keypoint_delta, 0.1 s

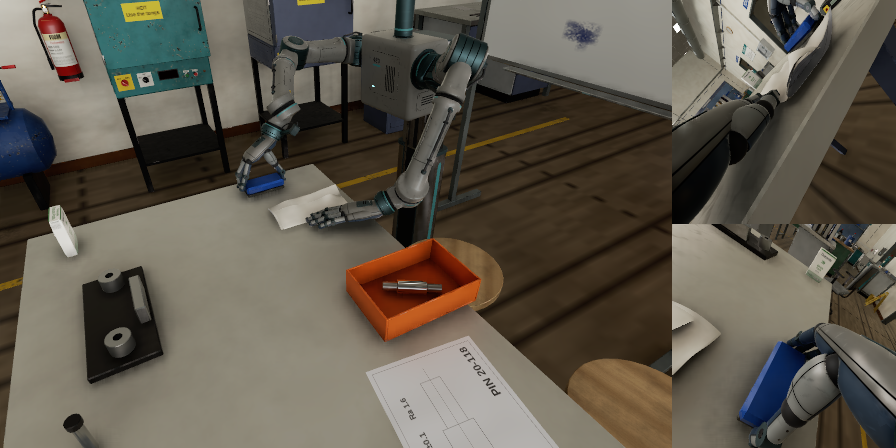R -224 586 1015, 8 99 -15, -87 0 -49, 93, tips 16 -16 119, 22 109 117, 4 107 121, -13 109 118, -28 98 100. L 7 658 851, -36 92 -12, 93 36 -6, 24, tips 48 -106 74, 27 -140 92, 4 -150 97, -18 -141 93, -39 -120 81. Camera 1492, -1 59 81, 100 2 0

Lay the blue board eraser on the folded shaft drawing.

R506469493500499501500500502t499513502i499485505m500496501r501496501l500501500 L499504500500500499508504499t501501502i501504505m500500500r501499500l500501501
